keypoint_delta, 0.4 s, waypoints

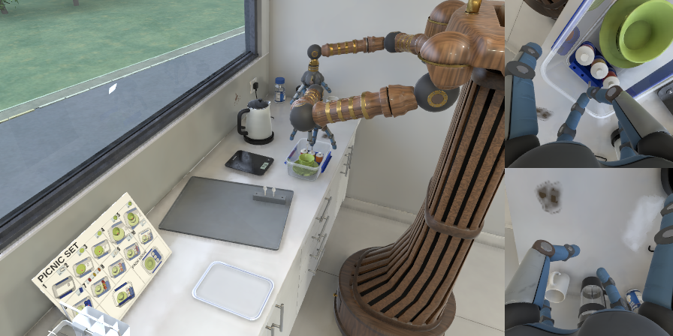R 333 933 2030, 0 100 -2, -55 2 84, 53, tips 0 -37 179, 146 0 158, 0 36 179, -146 0 157. L 297 1000 1649, 4 100 5, -43 6 -90, 0, tips 0 8 178, 116 0 177, 0 -10 179, -115 0 177. Base. Camera 1102, -1 57 82, 100 2 0

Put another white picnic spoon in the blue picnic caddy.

R500500500502500496497500503t500500500i501500500m500500500r500500500 L500500500498500496502500504t500503500i500500500m500497500r500500500 B500500500
